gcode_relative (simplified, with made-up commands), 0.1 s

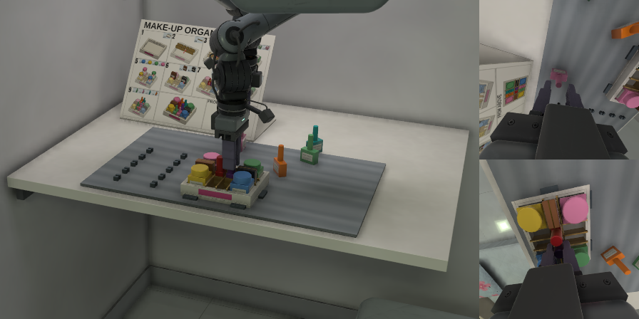R 216 89 81, 0 0 -100, 89 -46 0, 19. L 460 28 109, -1 0 -100, -93 37 1, 32. Base. Camera -1319 312 767, 90 -14 -40, -14 -99 3

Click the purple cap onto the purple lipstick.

T1 G91 G1 X0.0 Y0.0 Z0.0 A0.0 B0.0 C0.0 S31.8
